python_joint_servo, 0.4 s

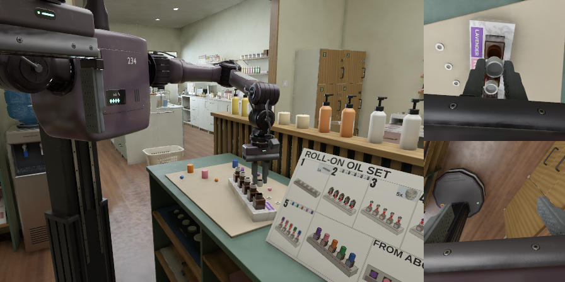R joints -5 131 15 106 -84 41 116, 402 -401 426, 0 0 -100, 0 -100 0, 110. L joints 87 59 -101 106 -77 -6 -96, 441 272 142, 0 0 -100, -81 -59 0, 23. Torso joints 863. Base. Camera 666 -571 478, -42 88 -23, 90 43 -1
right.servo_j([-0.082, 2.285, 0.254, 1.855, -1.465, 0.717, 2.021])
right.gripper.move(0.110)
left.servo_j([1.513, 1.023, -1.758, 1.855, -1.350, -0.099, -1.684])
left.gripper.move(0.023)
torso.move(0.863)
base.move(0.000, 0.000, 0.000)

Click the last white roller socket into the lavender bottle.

right.servo_j([-0.082, 2.286, 0.255, 1.854, -1.466, 0.719, 2.021])
left.servo_j([1.473, 1.013, -1.772, 1.827, -1.305, -0.125, -1.702])
left.gripper.move(0.013)
